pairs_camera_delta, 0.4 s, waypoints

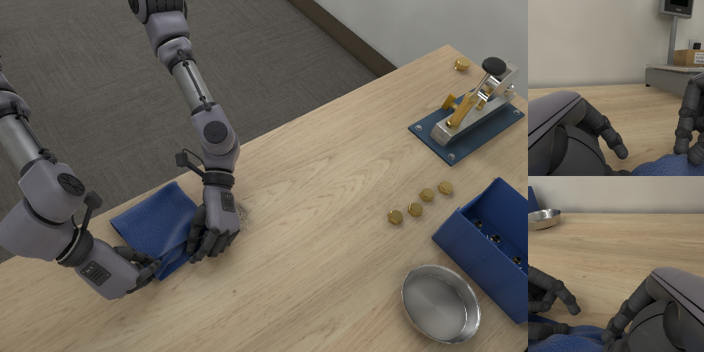R -209 166 742, 36 11 93, 58 75 -31, 0, tips 13 40 125, 21 51 126, 5 44 64, -12 41 57, -27 39 52. L -137 152 778, -50 83 24, -55 -52 66, 3, tips 15 -33 124, 22 -60 125, 5 -44 74, -11 -40 66, -27 -37 60. Base. Camera 757, 10 -57 -82

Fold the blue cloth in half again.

R: position x=+4 y=+8 z=+3 rotation rx=+0.0 ry=+0.0 rz=+0.1 thumb thumb_x=+4 thumb_y=+15 thumb_z=-5 index index_x=-1 index_y=-15 index_z=-6 middle middle_x=+0 middle_y=+1 middle_z=-1 ring ring_x=+0 ring_y=+0 ring_z=-1 little little_x=+0 little_y=+1 little_z=-1 | L: position x=+0 y=+0 z=+0 grip=+1 thumb thumb_x=-1 thumb_y=+1 thumb_z=+0
